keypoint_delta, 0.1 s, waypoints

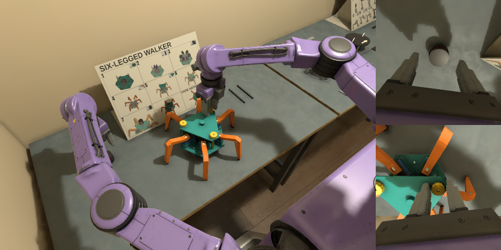R 68 609 589, 2 100 -1, 71 -1 70, 32. L -315 678 460, 1 100 0, 63 0 78, 74. Base. Camera 745, -1 77 64, 100 2 0

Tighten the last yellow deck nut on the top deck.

R500500500499501501500501500 L501500500500501499499500500 B500500499
